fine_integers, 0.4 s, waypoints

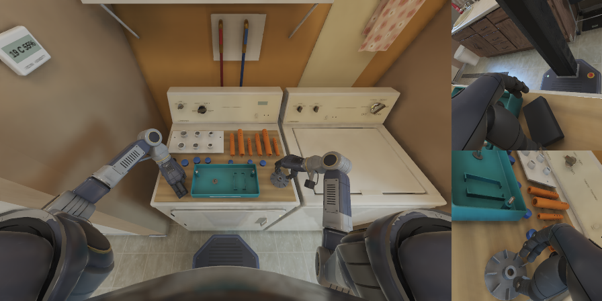R 418 -269 988, 0 0 -100, 66 75 0, 30, tips 15 24 125, 24 69 125, 6 69 125, -10 40 66, -21 39 60. L 368 224 985, 0 0 -100, 77 63 0, 89, tips 15 5 125, 24 -99 126, 6 -99 125, -10 -40 66, -21 -39 60. Base. Head 0 55. Camera 106 0 1627, 57 0 -82, 0 -100 0
41816,-26866,98793,-11130,-29342,-16,3015,1478,2402,12461,2373,6909,12530,602,6927,12495,-961,4028,6611,-2119,3912,5982,36781,22400,98506,-13418,-28393,-43,8920,1497,540,12452,2397,-9891,12551,586,-9869,12532,-978,-4022,6620,-2093,-3907,6006,0,0,0,0,9594

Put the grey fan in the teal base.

41764,-26997,94214,-10511,-29561,10,3052,1515,2464,12480,2372,6947,12529,599,6899,12518,-967,4036,6548,-2102,3910,5906,36738,22467,98344,-13463,-28357,-39,8916,1509,490,12439,2418,-9847,12533,589,-9846,12577,-988,-4056,6639,-2066,-3908,6011,7,-11,-1,-20,9589
